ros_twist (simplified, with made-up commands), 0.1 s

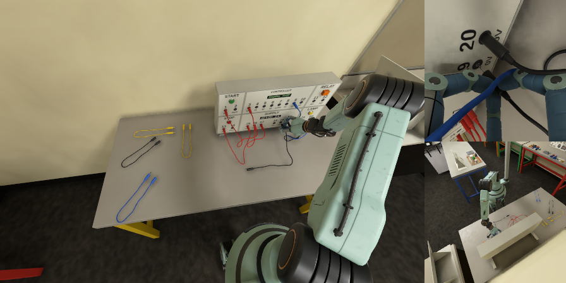R 576 -295 63, 65 24 -72, -76 19 -62, 7, tips 0 -10 130, 12 5 133, -12 5 133. Base. Head -9 54. Camera 40 199 762, 58 -9 -81, -15 -99 0

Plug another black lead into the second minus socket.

twist: {linear: {x: 0.022, y: -0.003, z: 0.001}, angular: {x: 0.00, y: 0.00, z: 0.00}}
gripper: {position: 0.000}
thumb: {thumb_x: 0.000, thumb_y: 0.000, thumb_z: 0.000}
index: {index_x: 0.000, index_y: 0.000, index_z: 0.000}
middle: {middle_x: 0.000, middle_y: 0.000, middle_z: 0.000}
cmd_vel: {linear: {x: 0.000, y: 0.000}, angular: {z: 0.00}}
head: {pan: 0.00, tilt: 0.00}
